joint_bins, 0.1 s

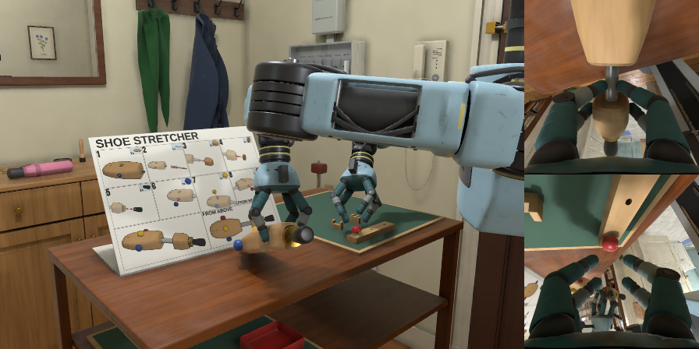R joints 78 94 -99 121 -51 59 20, 322 -242 76, -2 73 -69, -97 16 20, 32, tips 19 -25 130, 19 23 130, -19 23 130, -19 -23 130. L joints 96 8 -102 81 -78 100 -68, 413 32 104, -16 30 -94, -77 -64 -7, 9, tips 19 13 130, 19 -13 130, -19 -32 131, -19 31 131. Torso joints 722. Base. Camera 146 790 387, 36 -91 -21, -93 -37 0

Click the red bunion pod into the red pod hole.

127 127 128 124 133 128 132 82 128 128 128 128 128 128 128 128 128 128 128 128 128 128 128 128 128 128 128 0 128 128 128 128 128 128 128 128 128 128 128 128 128 128 128 128
